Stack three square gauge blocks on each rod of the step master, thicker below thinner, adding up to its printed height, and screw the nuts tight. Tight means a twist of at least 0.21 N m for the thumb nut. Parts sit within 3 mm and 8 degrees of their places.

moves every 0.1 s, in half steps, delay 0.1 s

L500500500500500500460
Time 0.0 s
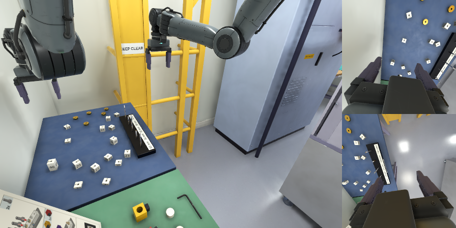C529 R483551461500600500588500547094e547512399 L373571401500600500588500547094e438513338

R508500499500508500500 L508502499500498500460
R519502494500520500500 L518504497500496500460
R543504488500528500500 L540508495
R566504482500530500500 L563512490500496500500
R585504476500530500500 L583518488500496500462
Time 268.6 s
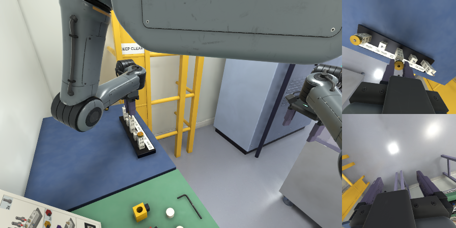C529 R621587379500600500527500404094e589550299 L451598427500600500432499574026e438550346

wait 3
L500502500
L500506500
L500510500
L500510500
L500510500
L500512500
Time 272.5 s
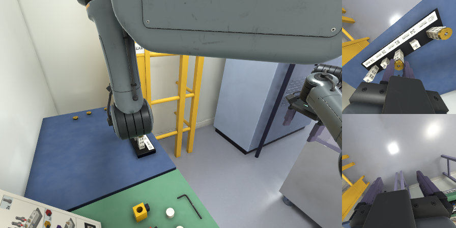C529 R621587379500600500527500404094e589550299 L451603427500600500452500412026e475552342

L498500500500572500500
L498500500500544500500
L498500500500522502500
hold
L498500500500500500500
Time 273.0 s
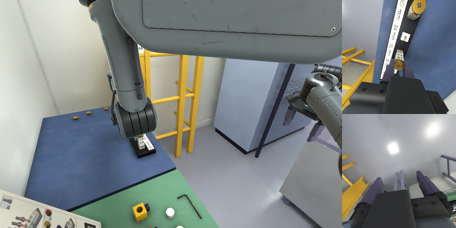C529 R621587379500600500527500404094e589550299 L451603427500600500416500445026e475552343

hold
hold
L498500500500498500512
hold
hold
hold
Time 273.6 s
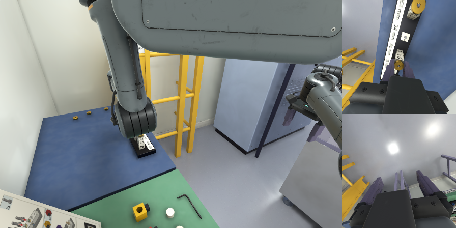C529 R621587379500600500527500404094e589550299 L451603427500600500417500444026e475552343

hold
hold
L500500502500498500500
L500500502500486500500e490502492
L500500500500466500500
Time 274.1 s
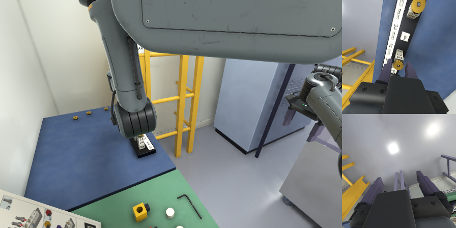C529 R621587379500600500527500404094e589550299 L450603427500600500418500442038e474552342

L500500498500434500500
L502500500500408500500
L500500500500396500500
L500500500500394500500
L500500500500394500500
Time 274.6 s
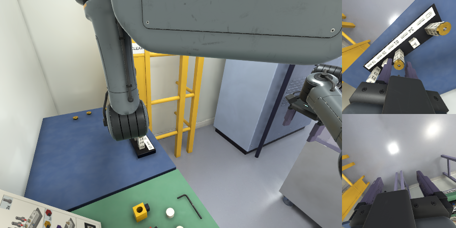C529 R621587379500600500527500404094e589550299 L450603427500600500482500402038e469552339

L500500500500394500500
L500500500500394500500
L500500500500394502500
L500500500500394500500
L500500500500394500500
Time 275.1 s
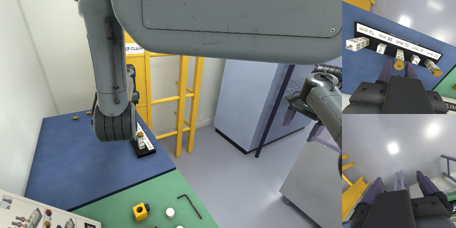C529 R621587379500600500527500404094e589550299 L450603427500600500575500434038e462552337

L500500500500392500500
L500500500500394500500
L500500500500394500500
L500500500500394500500
L500500500500394500500
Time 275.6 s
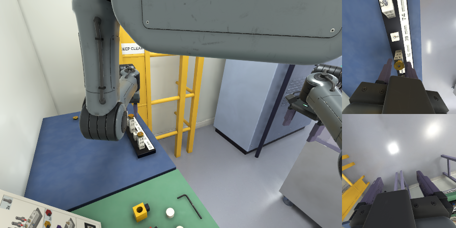C529 R621587379500600500527500404094e589550299 L451603427500600500595500531038e455552338

L500500500500394500500
L500500500500394500500
L500500500500394500500
L500500500500394500500e470496522
L500500500500394500500
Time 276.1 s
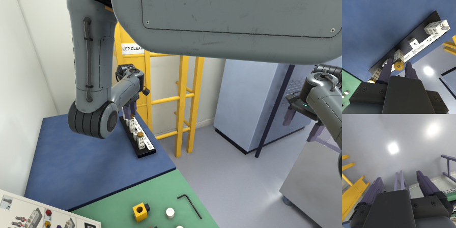C529 R621587379500600500527500404094e589550299 L451603427500600500522500598038e447552343

L500500502500394500500
L500500502500394500500
L500500500500394500500e482498512
L500500498500394500500e496500501
L500500498500394500500e500500500
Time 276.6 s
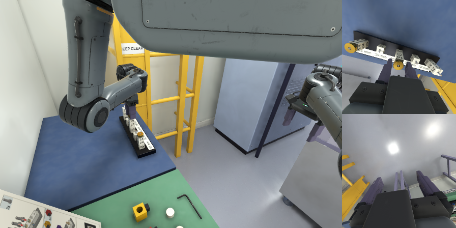C529 R621587379500600500527500404094e589550299 L450603427500600500428500569038e442551346

L500500500500398500500e496500503
L500500502500424500500
L500500500500454500500e504500497
L500500500500478500500
hold
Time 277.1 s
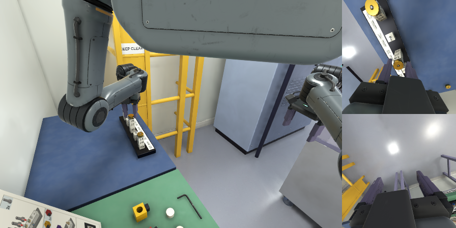C529 R621587379500600500527500404094e589550299 L450603427500600500400500505038e442551347

hold
hold
L500500500500500500462
hold
hold
hold
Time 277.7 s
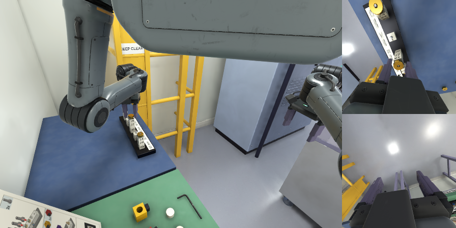C529 R621587379500600500527500404094e589550299 L451603427500600500400500504027e442551347

hold
hold
L498500500500502500500
L498500500500516500500
L498500500500534500500
L498500500500566500500
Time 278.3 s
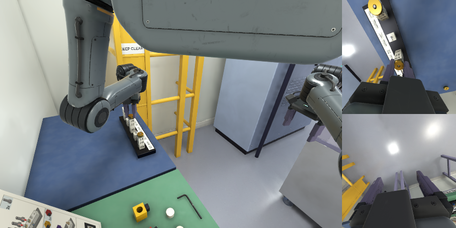C529 R621587379500600500527500404094e589550299 L451603427500600500401500513026e443551346

L498500500500594500500
L498500500500604500500
L498500500500606500500
L498500500500608500500
L498500500500608500500
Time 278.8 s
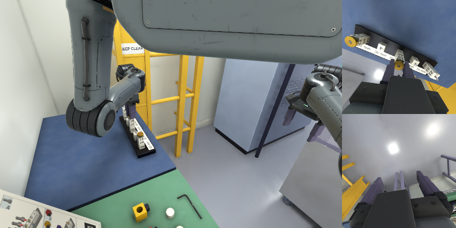C529 R621587379500600500527500404094e589550299 L451603427500600500450500586026e450552341

L498498500500606500500
L498498500500606500500
L498498500500606500500
L498498500500606500500
L498498500500606500500
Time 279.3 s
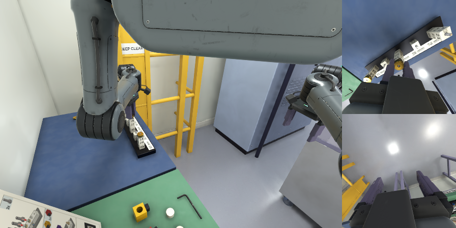C529 R621587379500600500527500404094e589550299 L451603427500600500548500587026e457552338

L498498500500608500500
L498498500500606500500
L498498500500606500500
L498498500498606500500
L498498500498606500500
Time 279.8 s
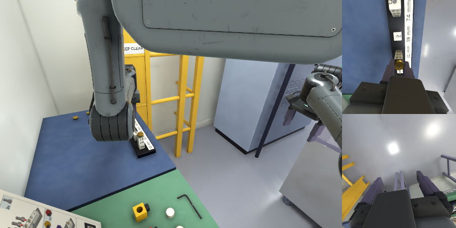C529 R621587379500600500527500404094e589550299 L451603427500600500600500503026e465552337

L498498500500606500500
L498498500500606500500
L498498500500606500500
L498498500500606500500
L498498500500606500500
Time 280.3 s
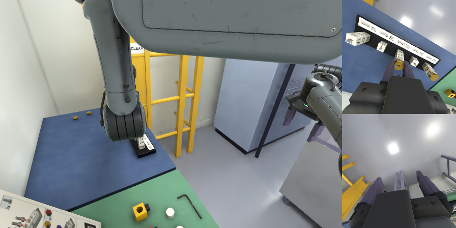C529 R621587379500600500527500404094e589550299 L451603427500600500553500415026e471552340

L498498500500606500500
L498498500500606500500e512500512
L498498500500606500500e505500505
L498498500500606500500e502500502
L498498500500602500500e498500500
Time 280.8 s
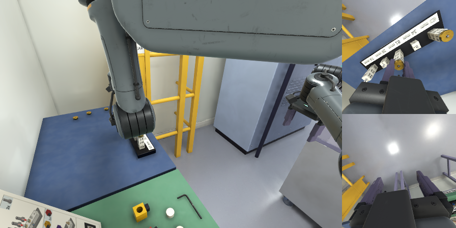C529 R621587379500600500527500404094e589550299 L451603427500600500455500411026e474552342

L498498500500576500500
L498498500500546500500
L498498500500522500500
Le495500497
hold
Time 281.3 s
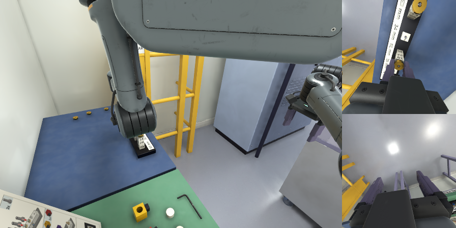C529 R621587379500600500527500404094e589550299 L451603427500600500417500444026e474552342

L498498500500500500500
hold
L498498500500500500512
hold
hold
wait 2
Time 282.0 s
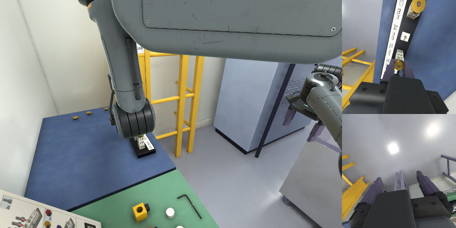C529 R621587379500600500527500404094e589550299 L451603427500600500417500445027e474552342

hold
L502500500500496500500
L502500500500484500500
L500500500500466500500
L500500500500434500500
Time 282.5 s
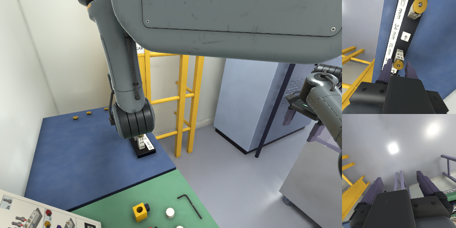C529 R621587379500600500527500404094e589550299 L450603427500600500422500437038e474552342

L500500500500406500500
L500500498500396500500
L500500500500394500500
L500500500500394500500
L500500500500394500500
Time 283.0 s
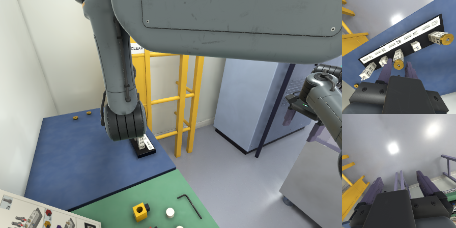C529 R621587379500600500527500404094e589550299 L451603427500600500502500400038e468552338

L500500500500394500500
L500500500500394500500
L500500502500394500500
L500500500500394500500
L500500500500394500500
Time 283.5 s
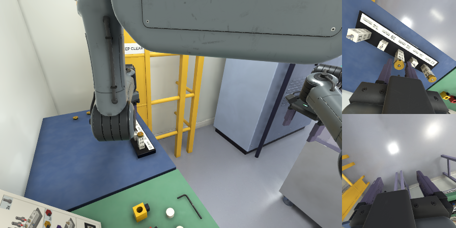C529 R621587379500600500527500404094e589550299 L451603427500600500587500451038e461552337

L500500500500394500500
L500500500500394500500
L500500500500394500500
L500500500500394500500
L500500500500394500500e468500516
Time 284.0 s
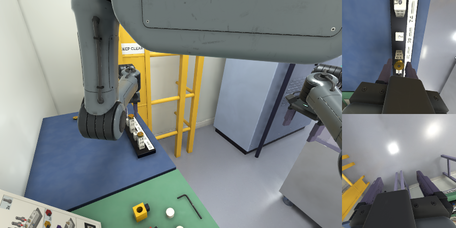C529 R621587379500600500527500404094e589550299 L450603427500600500587500550038e454552339

L500500500500394498500
L500500500500394500500
L502500500500394500500
L500500500500394500500
L500500500500394500500
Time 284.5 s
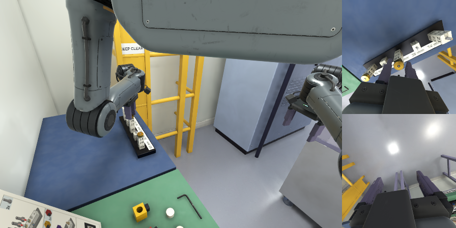C529 R621587379500600500527500404094e589550299 L451603427500600500502500600038e446551343

L500498502500394500500
L500500500500394500500e479498516
L500500500500394500500e491500508
L500500500500394500500e500500502
L500500500500398500500e500500502
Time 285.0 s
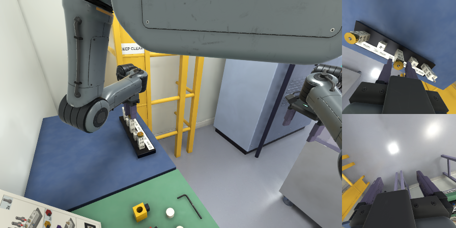C529 R621587379500600500527500404094e589550299 L451603427500600500415500553038e442551347

L500500500500422500500
L500500500500452500500e502502498
L500500500500478500500
hold
hold
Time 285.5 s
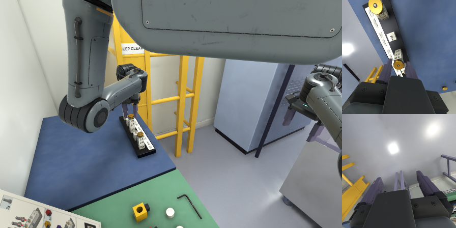C529 R621587379500600500527500404094e589550299 L451603427500600500400500504038e442551346

hold
L500500500500500500462
hold
hold
hold
hold
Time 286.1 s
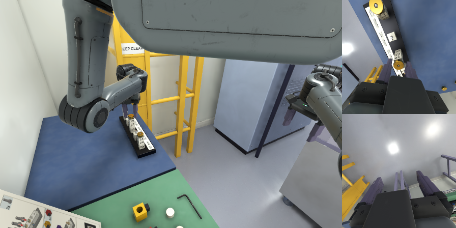C529 R621587379500600500527500404094e589550299 L451603427500600500400500504027e442551346

hold
hold
hold
L498500500500510500500
L498500500500524500500
L498500500500550500500
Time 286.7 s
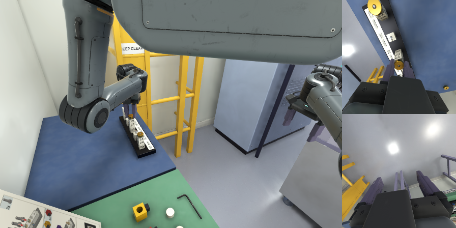C529 R621587379500600500527500404094e589550299 L451603427500600500401500513026e442551346

L498500500500580500500
L498500500500600500500
L498500500500606500500
L498500500500608500500
L498500500500608500500
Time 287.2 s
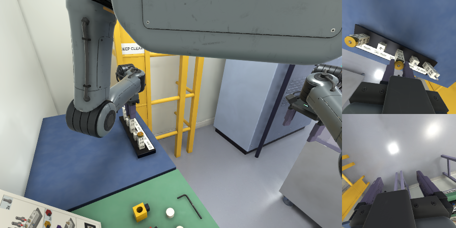C529 R621587379500600500527500404094e589550299 L451603427500600500450500587026e449552341

L498500500500606500500
L498500500500606500500
L498500500500606500500
L498500500500606500500
L498500500500606500500
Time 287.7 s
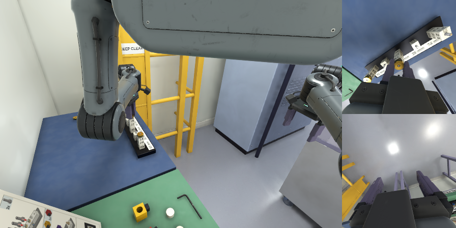C529 R621587379500600500527500404094e589550299 L451603427500600500549500587026e457552338

L498500500500606500500
L498500500500606500500
L498500500500606500500
L498500500500606500500
L498500500500606500500
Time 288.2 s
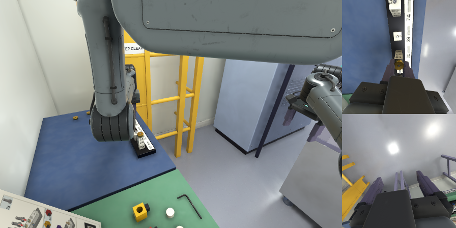C529 R621587379500600500527500404094e589550299 L451603427500600500600500503026e465552337

L498500500500608500500
L498500500500608500500
L498500500500606500500
L498500500500606500500
L498500500500606500500
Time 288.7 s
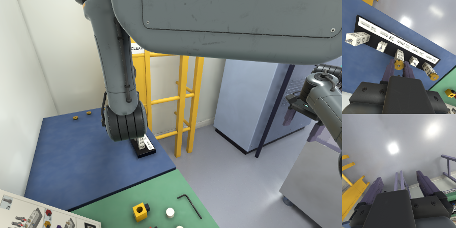C529 R621587379500600500527500404094e589550299 L451603427500600500553500415026e471552340

L498500500500606500500
L498500500500606500500e512498512
L498500500500606500500e503498504
L498500500500606500500
L498500500500606500500e502502502
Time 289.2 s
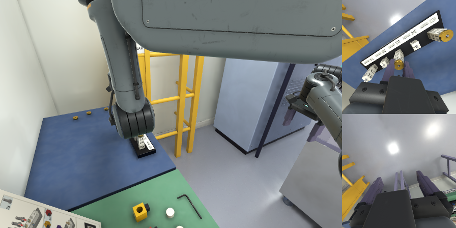C529 R621587379500600500527500404094e589550299 L451603427500600500455500411026e475552343

L500500500500590500500
L498500500500562500500e498500498
L498500500500534500500
hold
L498500500500502500500
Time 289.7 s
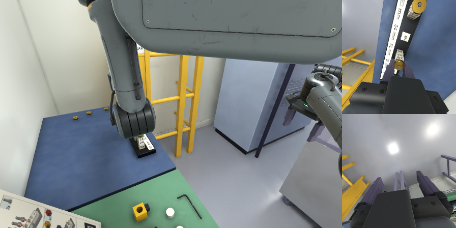C529 R621587379500600500527500404094e589550299 L451603427500600500417500445026e474552342

hold
hold
L498500500500498500512
hold
hold
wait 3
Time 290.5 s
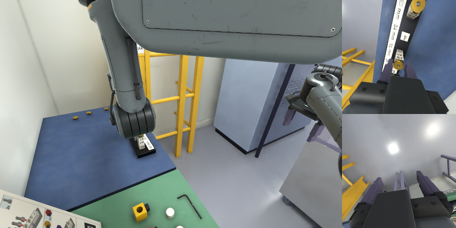C529 R621587379500600500527500404094e589550299 L450603427500600500417500445038e474552342

L502500500500492500500
L502500500500478500500
L500500500500450500500
L500500500500418500500
L500500500500400500500
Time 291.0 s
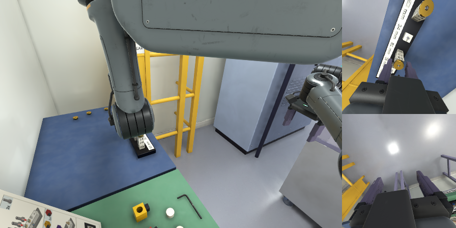C529 R621587379500600500527500404094e589550299 L450603427500600500436500423038e472552341

L500500500500394500500
L500500500500394500500
L500502500500394500500
L500500500500394500500
L500500500500394500500
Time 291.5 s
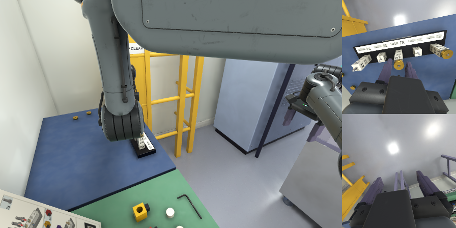C529 R621587379500600500527500404094e589550299 L451603427500600500532500405038e467552338

L500500500500394500500
L500500500500394500500
L500500500498394500500
L500500500498394500500
L500500500500394500500
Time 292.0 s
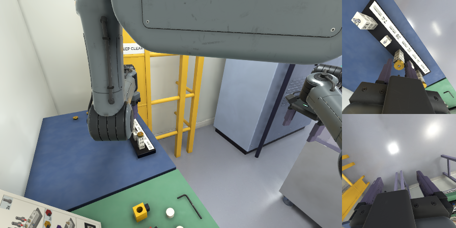C529 R621587379500600500527500404094e589550299 L451603427500600500598500480038e459552338

L500500500500394500500
L500500500500394500500
L500500500500394500500e466500513
L500500500500394500500
L500500500500394500500
